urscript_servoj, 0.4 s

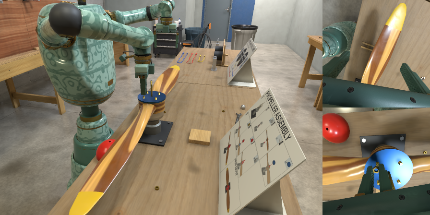R joints 117 47 -120 118 -107 86 -149, 404 -213 1075, 0 0 -100, -17 99 0, 12. L joints 104 59 -84 119 -122 124 115, 389 259 1169, 0 0 -100, 99 13 0, 110. Torso joints 410. Base. Camera 686 -1049 1433, -22 87 -44, 97 24 0
servoj([2.0420, 0.8177, -2.0869, 2.0601, -1.8625, 1.4970, -2.5978]) # right
rq_move(227) # right
servoj([1.8065, 1.0263, -1.4728, 2.0766, -2.1299, 2.1615, 2.0142]) # left
rq_move(0) # left
set_torso([0.410])
set_base([0.000, 0.000, 0.0000])

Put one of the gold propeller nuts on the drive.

servoj([2.0270, 0.8134, -2.0884, 2.0689, -1.8668, 1.4804, -2.6189]) # right
rq_move(239) # right
servoj([1.8063, 1.0272, -1.4723, 2.0774, -2.1295, 2.1612, 2.0143]) # left
